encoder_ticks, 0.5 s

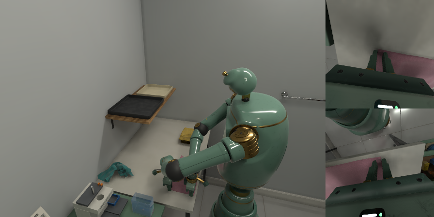R joints 57 -17 -105 68 86 -96 124, 280 135 13, 1 -8 -100, 1 100 -8, 15. L joints 75 27 -115 88 91 -63 -94, 416 131 13, -3 -7 -100, 0 -100 7, 16. Torso joints 392. Base. Camera 146 1019 1010, 29 -85 -43, -95 -30 -3
2699,1858,850,2826,3026,958,3456,15,2905,2358,743,3055,3085,1329,978,16,392,0,0,2048

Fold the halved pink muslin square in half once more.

2696,1859,849,2821,3022,963,3451,19,2903,2356,744,3051,3085,1331,977,16,391,0,0,2048
